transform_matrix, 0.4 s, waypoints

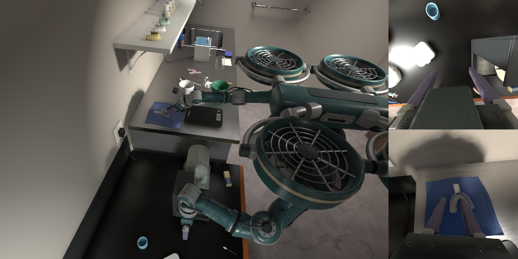R 603 -278 958, 71 -20 -67, -27 -96 0, 36. L 397 295 894, 0 0 -100, 0 -100 0, 80. Camera 384 592 1694, 4 -71 -70, -99 -12 6
right matrix: 0.647 -0.272 0.712 0.603 -0.184 -0.962 -0.201 -0.278 0.740 -0.001 -0.673 0.958; gripper: 0.036
left matrix: 1.000 0.000 0.000 0.397 0.000 -1.000 0.000 0.295 0.000 0.000 -1.000 0.894; gripper: 0.080

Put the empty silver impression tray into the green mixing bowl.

right matrix: 0.646 -0.273 0.713 0.608 -0.184 -0.962 -0.201 -0.282 0.741 -0.002 -0.672 0.932
left matrix: 1.000 0.000 0.000 0.397 0.000 -1.000 0.000 0.295 0.000 0.000 -1.000 0.893
